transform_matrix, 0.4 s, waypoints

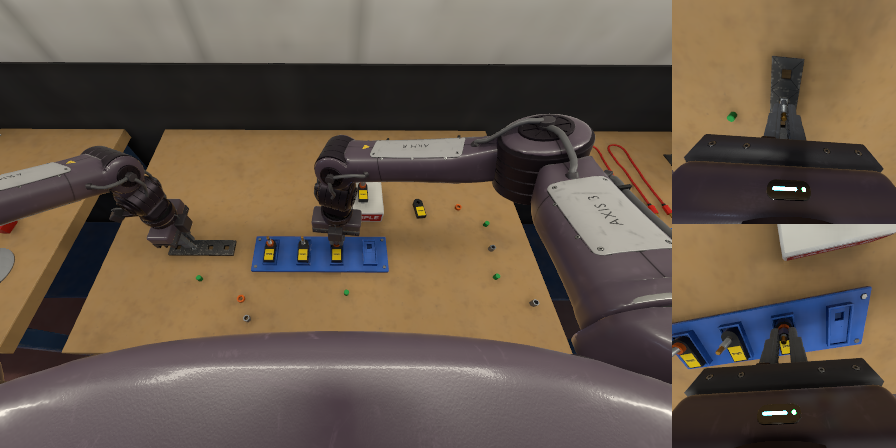R 449 0 59, 0 0 -100, -10 -100 0, 13. L 451 400 47, 0 0 -100, 100 0 0, 8. Base. Head 0 60. Camera 124 3 702, 50 0 -86, 0 -100 0
right matrix: 0.995 -0.099 -0.003 0.449 -0.099 -0.995 -0.001 0.000 -0.003 0.002 -1.000 0.059; gripper: 0.013
left matrix: 0.002 1.000 0.002 0.451 1.000 -0.002 -0.001 0.400 -0.001 0.002 -1.000 0.047; gripper: 0.008
base: 0.000 0.000 0.000
head: 0.001 1.039

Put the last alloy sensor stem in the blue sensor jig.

right matrix: 0.544 -0.839 0.002 0.449 -0.839 -0.544 -0.001 0.000 0.002 -0.002 -1.000 0.059; gripper: 0.000
left matrix: -0.011 1.000 -0.002 0.452 1.000 0.011 -0.005 0.400 -0.005 -0.002 -1.000 0.046; gripper: 0.000
head: 0.003 1.038
